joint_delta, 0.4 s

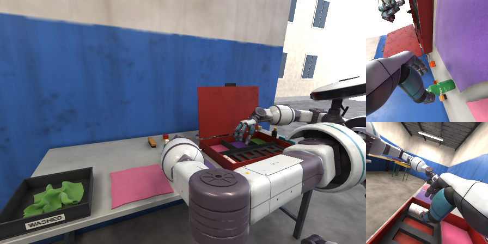R joints 125 41 -88 116 141 -38 -42, 536 121 968, -30 46 -83, -5 86 50, 53, tips 21 21 153, 30 95 155, 6 95 154. L joints 109 104 -82 121 137 -14 -125, 661 517 932, 89 18 -41, -20 98 -1, 72, tips 22 -12 153, 30 -104 155, 6 -104 154. Torso joints 280. Base. Camera -202 868 1361, 87 -40 -28, -41 -91 2

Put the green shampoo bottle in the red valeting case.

R513611524553460457433499t500500500i500501500m500500500 L500499496499501502497501t500500500i500500500m500501500 T503 B500500500
